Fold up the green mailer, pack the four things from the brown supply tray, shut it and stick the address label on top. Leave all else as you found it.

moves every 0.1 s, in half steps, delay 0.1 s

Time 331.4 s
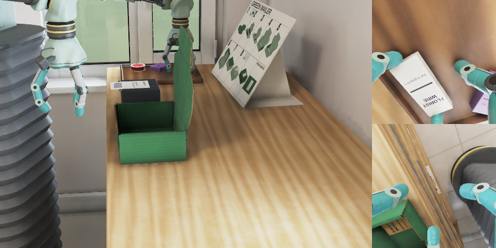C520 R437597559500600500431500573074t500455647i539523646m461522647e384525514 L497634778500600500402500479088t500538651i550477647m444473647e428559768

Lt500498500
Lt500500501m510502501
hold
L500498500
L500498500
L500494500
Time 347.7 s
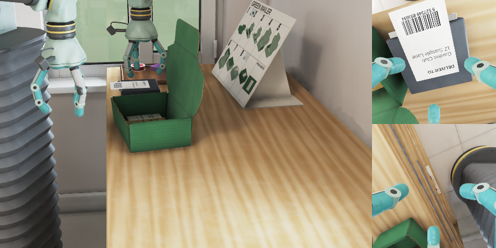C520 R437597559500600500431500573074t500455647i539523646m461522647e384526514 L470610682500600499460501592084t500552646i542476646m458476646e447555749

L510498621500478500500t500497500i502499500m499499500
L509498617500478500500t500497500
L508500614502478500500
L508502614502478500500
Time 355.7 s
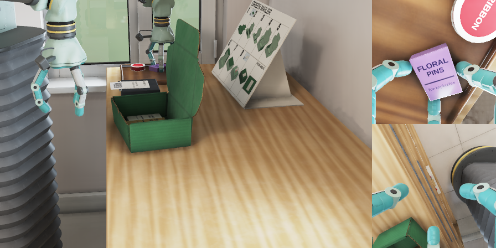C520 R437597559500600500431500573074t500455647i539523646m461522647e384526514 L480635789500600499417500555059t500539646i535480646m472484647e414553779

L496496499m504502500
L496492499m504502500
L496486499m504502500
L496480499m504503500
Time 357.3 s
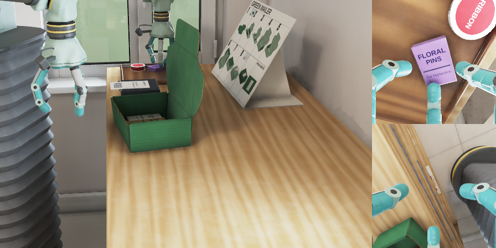C520 R437597559500600500431500573074t500455647i539523646m461522647e384526514 L480630789500600499417500555043t500539646i535480646m492495647e413552779

Lt500496500i496502500m494496501
L497496497500498500500t500503500i502499500m469482500
L496496499500494500500
L494496499500488500500m477487499
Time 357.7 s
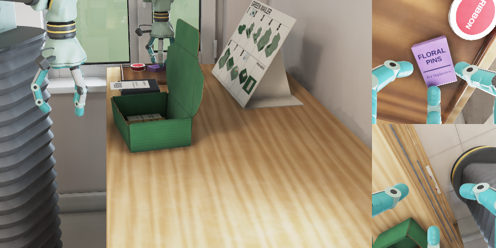C520 R437597559500600500431500573074t500455647i539523646m461522647e384526514 L480630789500600499416500555053t500539646i534480646m479488648e413552779

L492496498500484500500
L493496496500482500500
L491496496500480500500
L491494496500478500500
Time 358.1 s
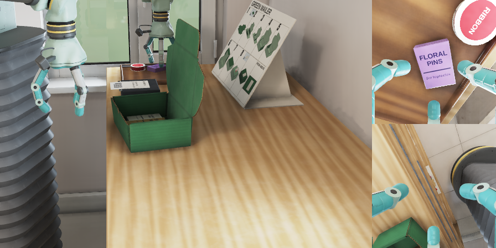C520 R437597559500600500431500573074t500455647i539523646m461522647e384526514 L479630789500600499412500547068t500542646i537479646m463479647e412552780

L490494498502478500500
L490492498502478500500
L490492498500480500500
L490494498500482498500
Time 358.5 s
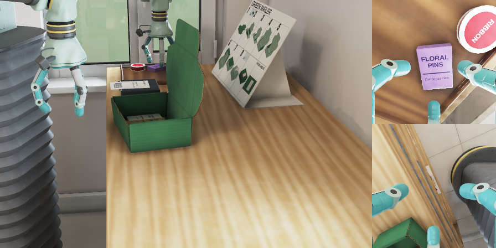C520 R437597559500600500431500573074t500455647i539523646m461522647e384526514 L478630788500600500407500536068t500542646i537479646m463479647e411551780

L492496498500486498500
hold
hold
hold
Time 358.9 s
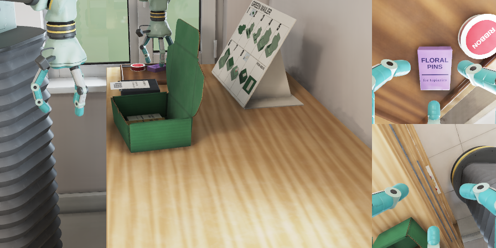C520 R437597559500600500431500573074t500455647i539523646m461522647e384526514 L477630788500600500404500529068t500542646i537479646m463479647e409550781

L498498498
L498502498
L498506498
L497508497
L496508499
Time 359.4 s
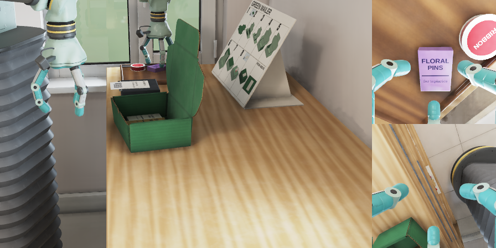C520 R437597559500600500431500573074t500455647i539523646m461522647e384526514 L477631788500600500404500528068t500542646i537479646m463479647e410551781

L498510500
L498512500
L498512498
L497510497
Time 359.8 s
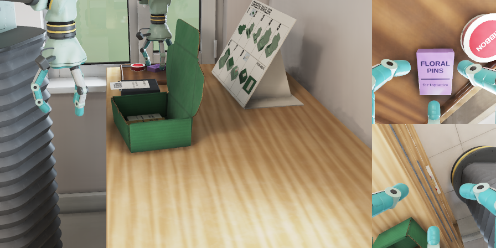C520 R437597559500600500431500573074t500455647i539523646m461522647e384526514 L477633788500600500404500529069t500542646i537479646m463479647e410551780

L498506498
L498502500500500500500
hold
hold
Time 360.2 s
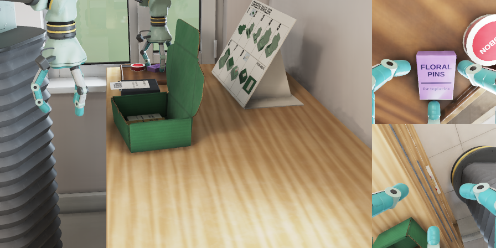C520 R437597559500600500431500573074t500455647i539523646m461522647e384526514 L477634788500600500404500529069t500542646i537479646m463479647e411552780

hold
Lt500496500i496502500m504502500
Lt500488500i490506500m510506500
Li490506500m510506500
Lt500488500i490506500m510506500
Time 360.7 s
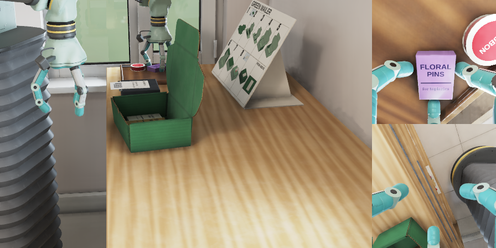C520 R437597559500600500431500573074t500455647i539523646m461522647e384526514 L477635788500600500404500529055t500535647i531482646m469482647e411552780

Lt500499499i498501499m502501499
Lt500494498i492505497m507504497
Lt500489496i485509494m514508494
Lt500487495i484510493m515509494
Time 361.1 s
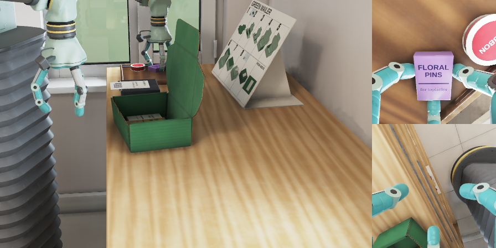C520 R437597559500600500431500573074t500455647i539523646m461522647e384526514 L477634788500600500404500529049t500533647i528483646m472484646e411552780

Lt500485495i484511494m514508495
Li486513494m510506497
Li486514494
hold
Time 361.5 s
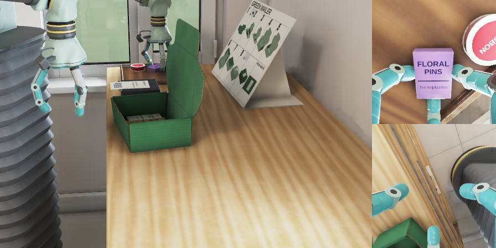C520 R437597559500600500431500573074t500455647i539523646m461522647e384526514 L477635788500600500404500529044t500531646i526482646m477486645e411552780

hold
Li487515493
hold
hold
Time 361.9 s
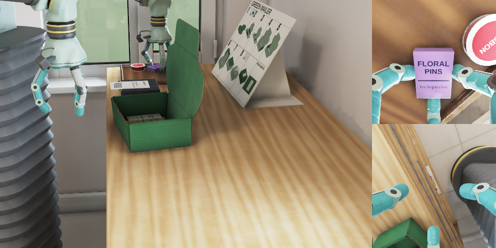C520 R437597559500600500431500573074t500455647i539523646m461522647e384526514 L477635788500600500404500529044t500532646i527483646m477486645e411552780

L498494498
L498490498i487516494m508506497
L498486500
L496482499
L496480499
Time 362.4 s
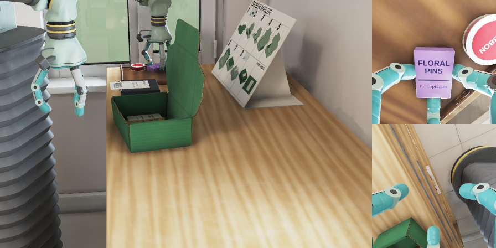C520 R437597559500600500431500573074t500455647i539523646m461522647e384526514 L477634788500600500404500529044t500532646i527484646m478487645e411552780

L498478498
L498480498
L498482500i487516493m506505497
hold
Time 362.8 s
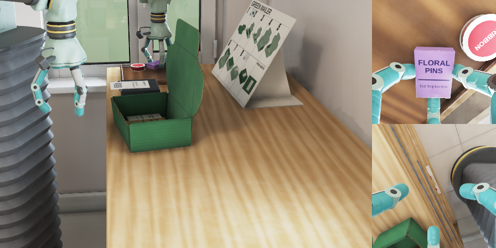C520 R437597559500600500431500573074t500455647i539523646m461522647e384526514 L477631788500600500404500529044t500532646i528484646m478487645e410551781

hold
hold
Li487516493m505505498
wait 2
L495492493500502500500
L494486489500504500500m504505498
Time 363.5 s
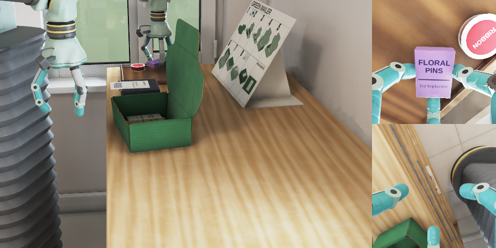C520 R437597559500600500431500573074t500455647i539523646m461522647e384526514 L477630788500600500404500529044t500532646i528484646m478486645e410551781

L492474480500506500500
L490464473500510500500
L487454466500512500500
L484450462500516500500
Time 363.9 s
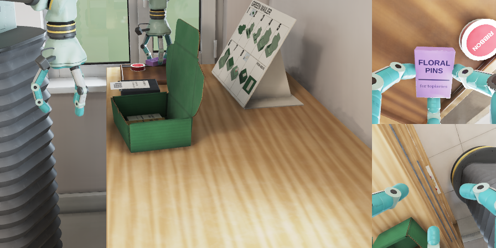C520 R437597559500600500431500573074t500455647i539523646m461522647e384526514 L477627786500600500405500532044t500532646i528484646m478487645e408549781

L484454451500520500500t501485495m503505499
L483462439500526500500
L482472424500530500500
L483476412498534500500
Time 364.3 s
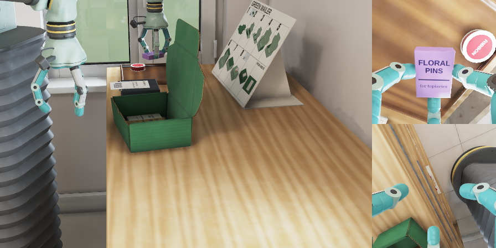C520 R437597559500600500431500573074t500455647i539523646m461522647e384526514 L474620778500600500409500542044t500532646i528484646m477487646e405547783

L484476406500536500500
L482474404500538500500
L481474402500538500500
L479474401498538500500
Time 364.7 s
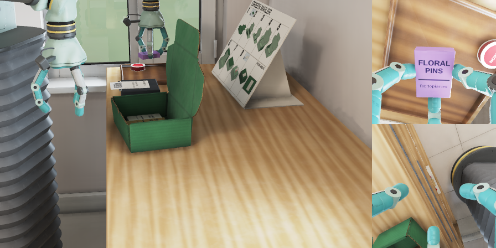C520 R437597559500600500431500573074t500455647i539523646m461522647e384526514 L472616764500600500419500559044t500532646i528484646m477487646e404546783

L480476403498538500500
L482476404500538500500
L483480402500538502500
L486482398500536502500
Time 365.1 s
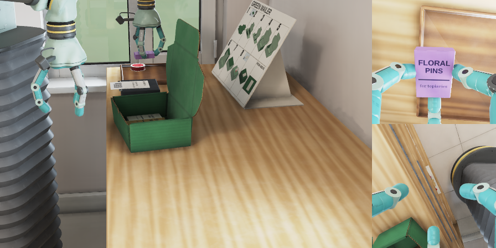C520 R437597559500600500431500573074t500455647i539523646m461522647e384526515 L469613748501600500434501575044t500532646i528484646m477487646e407547782

L485482400500538500500
L485482402500538500500e552510477
L483486410500540500500e548506476
L482490414500540500500
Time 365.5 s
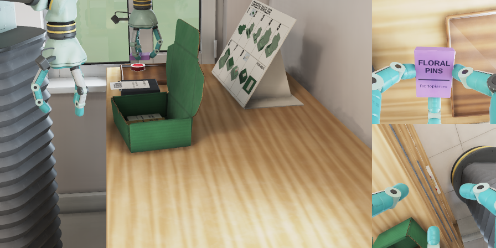C520 R437597559500600500431500573074t500455647i539523646m461522647e384526515 L467610731500600500452500588044t500532646i528484646m477487646e414550779

L483492420500540500500
L486494423498540500500
L488494424498540500500
L490496424498540500500
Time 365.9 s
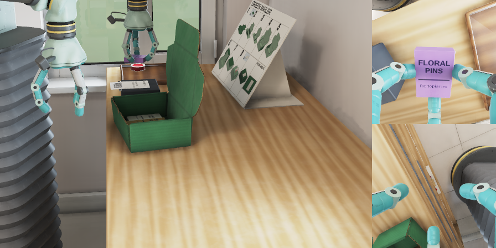C520 R437597559500600500431500573074t500455647i539523646m461522647e384526515 L464609717500600500474500597044t500532646i528484646m477487646e422551774

L488498424500540500500
L488500424500540500500
L488498424500540500500
L488496424500540500500t501485495i486516493m503503499
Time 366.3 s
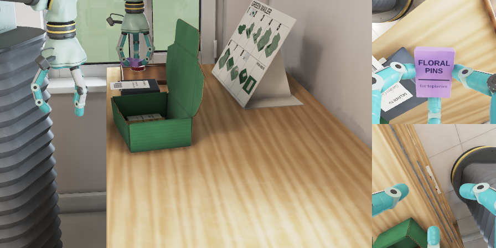C520 R437597559500600500431500573074t500455647i539523646m461522647e384526515 L463609705500600500497500600044t500532646i528484646m477487646e431553768

L488494424500540500500
L487496421500540500500
L485496421500540500500e554498440
L485498421500540500500
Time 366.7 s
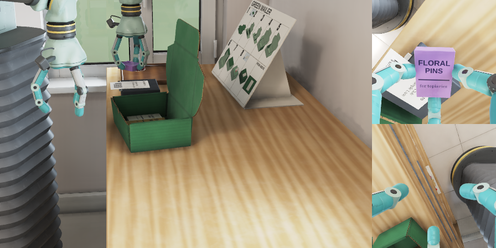C520 R437597559500600500431500573074t500455647i539523646m461522647e384526515 L461609692500600500520500598044t500532646i528484646m477487646e440554759

L493496421500536500500
L502496416498532500500
L512496410498526500500
L517496405498522500500
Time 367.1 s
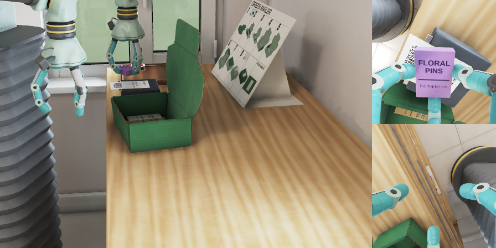C520 R437597559500600500431500573074t500455647i539523646m461522647e384525514 L460609679500600500541500591044t500532646i528484646m477487646e448554748

L523494403500520500500
L528492400500518500500
L530492400500516498500
L530492400498516498500
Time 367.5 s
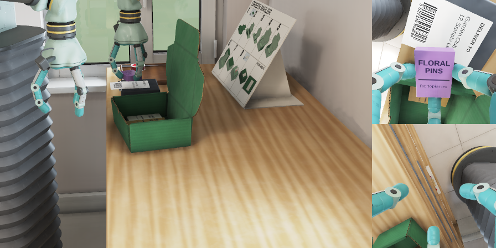C520 R437597559500600500431500573074t500455647i539523646m461522647e384525514 L464609662499600500552501586044t500532646i528484646m477487646e457554732

L531496405498516498500
L531496406498516500500
L530496410500516500500
L528494412500516500500
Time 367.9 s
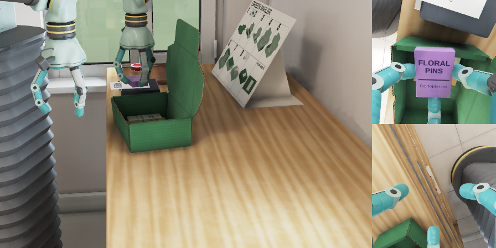C520 R437597559500600500431500573074t500455647i539523646m461522647e384525514 L469608646500600499559501580044t500532646i528484646m477487646e462553716

L527498416500516498500
L526502420498514498500
L526508430498510498500
L524512440498506500500
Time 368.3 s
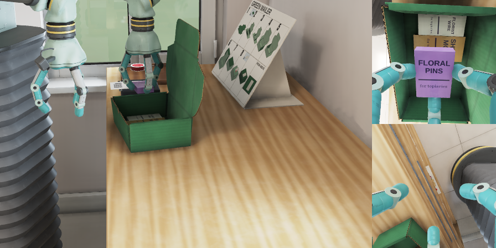C520 R437597559500600500431500573074t500455647i539523646m461522647e384525514 L474608631500600500567500575044t500532646i528484646m477487646e464551701

L522518447
L518524455
L516528463
L512534472
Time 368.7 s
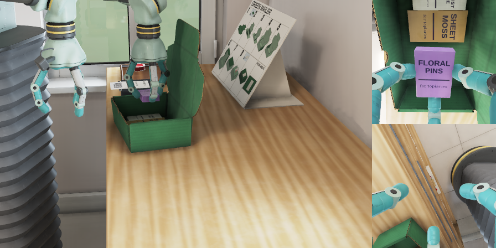C520 R437597559500600500431500573074t500455647i539523646m461522647e384525514 L478611621499600500569501573044t500532646i528484646m477487646e464552690

L508540483
L502546492
L500548498
L500550502
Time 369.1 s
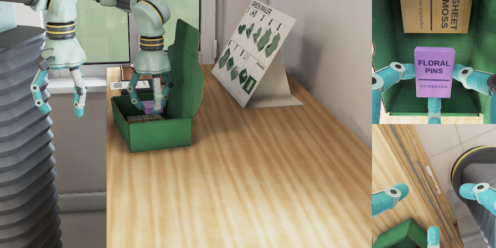C520 R437597559500600500431500573074t500455647i539523646m461522647e384525514 L480618617500600499569501573044t500532646i528484646m477487646e463556686

L500546502
L498544502
L498534500
L498526502
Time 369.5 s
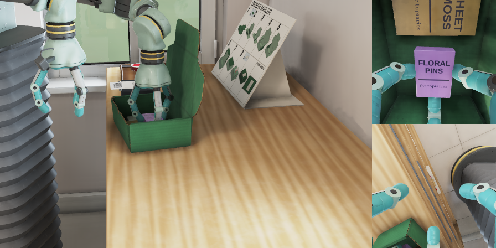C520 R437597559500600500431500573074t500455647i539523646m461522647e384525514 L480626617500600499569501573044t500532646i528484646m477487646e462562685

hold
L499506504
L499500504
hold
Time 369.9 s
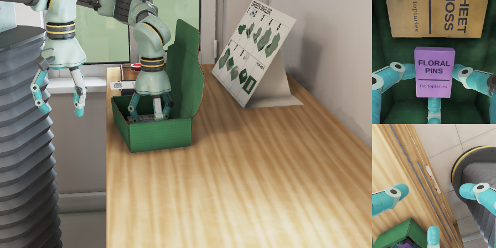C520 R437597559500600500431500573074t500455647i539523646m461522647e384525514 L480630617500600499569501573044t500532646i528484646m477487646e461564685

hold
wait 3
L499496506
hold
hold
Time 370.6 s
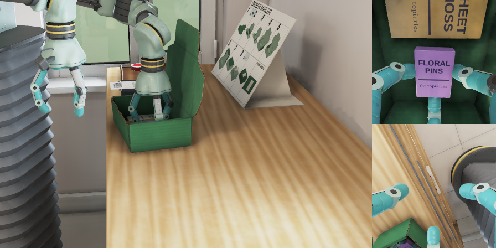C520 R437597559500600500431500573074t500455647i539523646m461522647e384525514 L480630617500600499569501573044t500532646i528484646m477487646e461564685

L497498503
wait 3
L499500504
L499504506
L497506505
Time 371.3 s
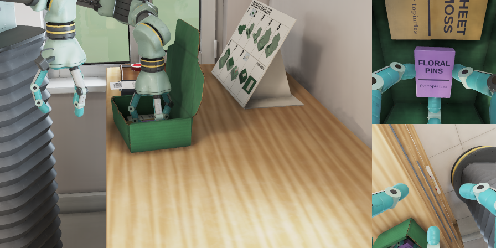C520 R437597559500600500431500573074t500455647i539523646m461522647e384525514 L480630617500600499569501573044t500532646i528484646m477487646e461564685

L497508503
L498508502
L498508502
L495508503
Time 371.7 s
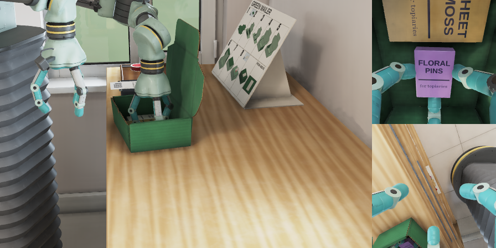C520 R437597559500600500431500573074t500455647i539523646m461522647e384525514 L480632618500600499569501573044t500532646i528484646m477487646e461565686

L495508503
L497510505
L497508503
L497506503
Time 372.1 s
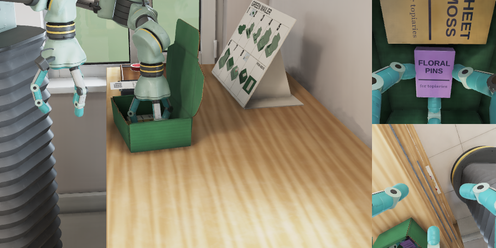C520 R437597559500600500431500573074t500455647i539523646m461522647e384525514 L480634618500600499569501573044t500532646i528484646m477487646e461567686

hold
hold
hold
Lt501489496i488510495m502501499
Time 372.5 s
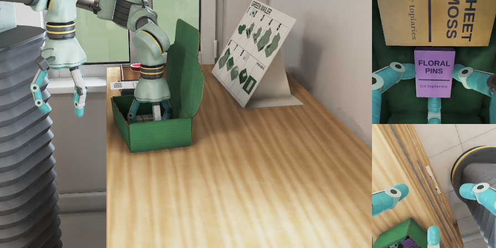C520 R437597559500600500431500573074t500455647i539523646m461522647e384525514 L480635618500600499569501573044t500532646i528484646m477487646e461567686

Lt500496499i496504499m501500500
Lt500501500i501500500m499500500
Lt500502500i502500500m498499500
Lt500503500i503499500m497498500
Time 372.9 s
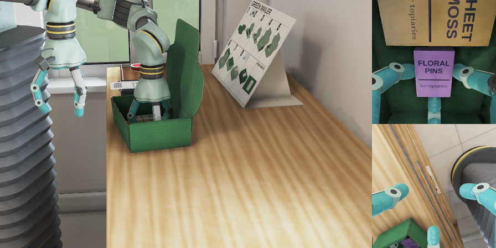C520 R437597559500600500431500573074t500455647i539523646m461522647e384525514 L480635618500600499569501573047t500533647i529483647m476487646e461567686

Lt500504500i504499500m496498500
Lt500506500i506498500m492495500
L499498504t500503500i503498500
hold
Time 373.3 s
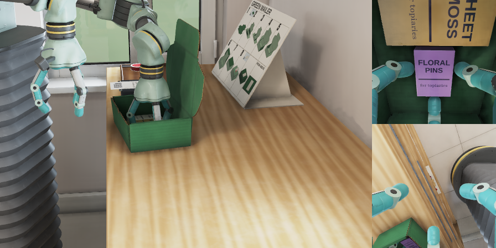C520 R437597559500600500431500573074t500455647i539523646m461522647e384525514 L480635618500600499569501573058t500539647i533481647m470483646e461567686

hold
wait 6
L498492502
L498486502
L499476504
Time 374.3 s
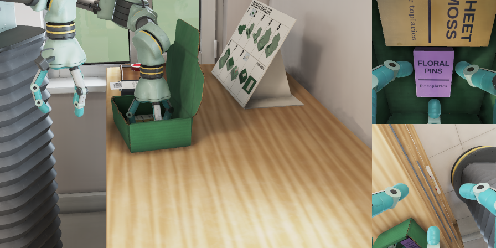C520 R437597559500600500431500573074t500455647i539523646m461522647e384525514 L480635618500600499569501573062t500539647i534480647m467481646e461567686

L499470506
L497468512
L496470520
L492480535
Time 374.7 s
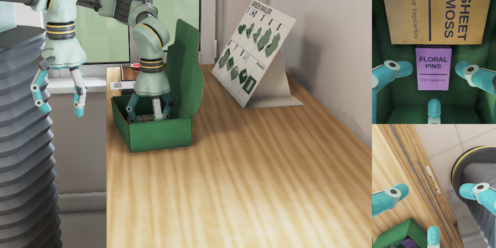C520 R437597559500600500431500573074t500455647i539523646m461522647e384525514 L480631619500600499569501573062t500539647i534480647m467481646e461565687

L487490550
L482496562
L479500567
L479500567
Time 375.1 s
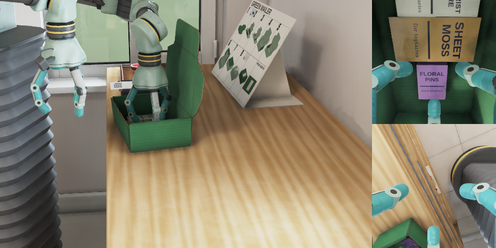C520 R437597559500600500431500573074t500455647i539523646m461522647e384525514 L478629626500600499569501573062t500539647i534480647m467481646e462564694

L479500567
L479498567
L480496563
L484500552
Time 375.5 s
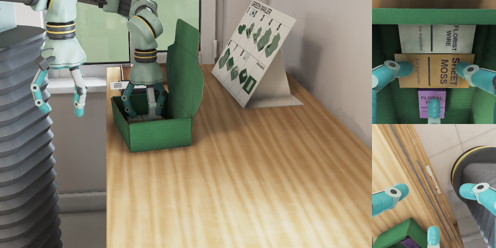C520 R437597559500600500431500573074t500455647i539523646m461522647e384525514 L475629637500600499569501573062t500539647i534480647m467481646e462564706

L490506537
L493512523
L497514514
L499512506
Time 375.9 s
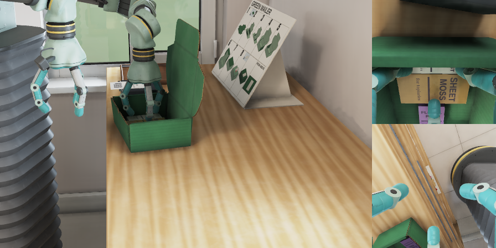C520 R437597559500600500431500573074t500455647i539523646m461522647e384525514 L473631643500600499569501573062t500539647i534480647m467481646e461565713

L499510504
L500508502
L498506502
L498504502m499499501
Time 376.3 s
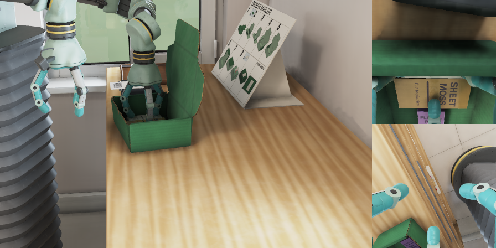C520 R437597559500600500431500573074t500455647i539523646m461522647e384525514 L473632644500600499569501573061t500539647i534480646m467481646e460566713

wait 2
L498504500
L498504498
L499504496m499498501
L501504494
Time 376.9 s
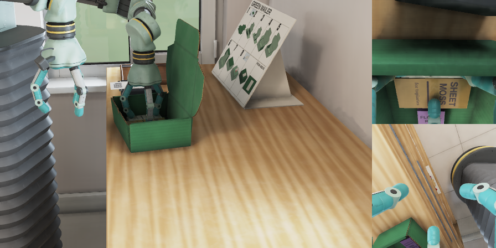C520 R437597559500600500431500573074t500455647i539523646m461522647e384525514 L473632644500600499568501573061t500539647i534481646m467482646e460566713

L502504490m497497502
L503504488
L503502488
L501502488m494496502
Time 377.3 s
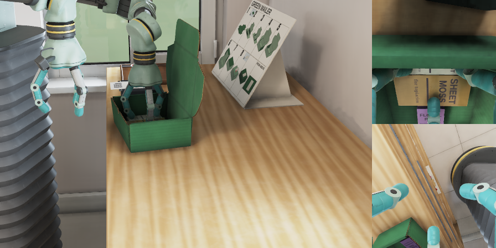C520 R437597559500600500431500572074t500455647i539523646m461522647e384525514 L474632642500600499569501573059t500539647i534481646m470482646e461566712

L501502488i499499501m493495502
L501504488m492495502
L500504490m491495502
L500504490
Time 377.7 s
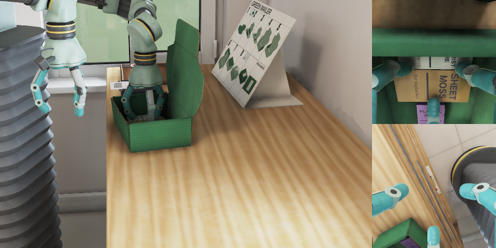C520 R437597559500600500431500573074t500455647i539523646m461522647e384525514 L474632640500600499568501573061t500539647i534481647m469481646e461566710

L500506492m492496501
L500506492i498499500
hold
hold
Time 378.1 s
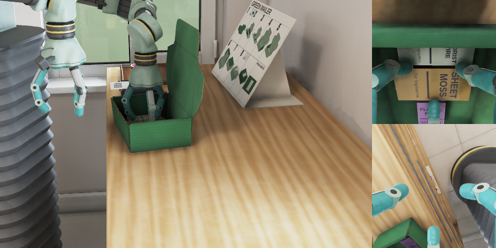C520 R437597559500600500431500573074t500455647i539523646m461522647e384525514 L475632639500600499569501573064t500539647i535481647m464479647e461566708

Li497498500
hold
Lm497498501
hold
L498504500m498498501
L498500500m498499501
L498496502i496498499m499499501
